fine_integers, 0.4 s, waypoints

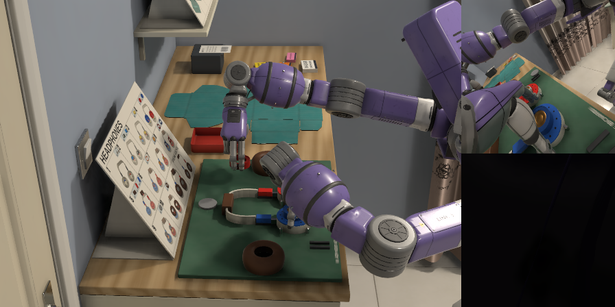R 660 -120 86, 0 4 -100, 5 100 4, 47, tips 15 15 124, 24 77 125, 6 76 125, -10 43 56. L 517 63 58, 0 -4 -100, 17 98 -4, 96, tips 15 12 123, 23 -104 125, 7 -106 125, -10 -41 66. Base. Camera 537 1467 988, 8 -87 -48, -100 -8 -3
66033,-11976,8572,-815,-31396,-639,4678,1511,1456,12444,2399,7673,12511,600,7595,12466,-983,4298,5580,51666,6323,5826,2644,31269,-657,9600,1533,1226,12297,2317,-10418,12483,659,-10605,12540,-990,-4056,6580,0,0,0

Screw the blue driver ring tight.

65602,-11707,8580,-1018,-31370,-618,3248,1613,2967,12239,2273,6939,12413,590,6871,12334,-980,4210,5574,51566,6364,6942,2644,31269,-658,9600,1521,1279,12358,2322,-10620,12467,666,-10627,12536,-995,-4093,6566,-6,-24,-2
